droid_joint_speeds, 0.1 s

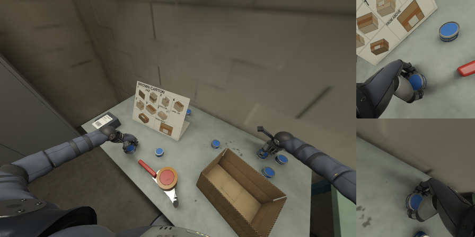R joints 47 53 -69 68 50 -57 66, 560 -443 804, -20 17 -96, 73 -64 -26, 48, tips 15 15 124, 21 77 125, 4 80 125, -12 75 122, -27 76 109. L joints 22 62 -48 93 59 -49 5, 457 367 804, -24 9 -97, -90 35 26, 48, tips 15 -18 124, 21 -81 125, 4 -81 125, -13 -77 122, -27 -79 109. Torso joints 783. Base. Head 9 47. Camera 129 13 1494, 67 11 -73, 16 -99 0

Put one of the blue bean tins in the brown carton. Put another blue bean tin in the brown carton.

[0.01, 0.03, 0.01, 0.06, 0.01, -0.04, 0.01, 0.66, 0.001, -0.009, 0.007, 0.000, 0.000, 0.000, 0.000, 0.000, 0.000, 0.000, 0.000, 0.000, 0.000, 0.000, 0.000, 0.00, 0.02, 0.01, 0.04, 0.00, -0.02, 0.02, 0.66, 0.010, -0.025, -0.021, -0.002, 0.046, -0.019, 0.004, 0.051, -0.012, 0.000, 0.046, 0.000, 0.000, 0.048, -0.002, 0.000, 0.000, 0.000, 0.00, 0.00, 0.00]
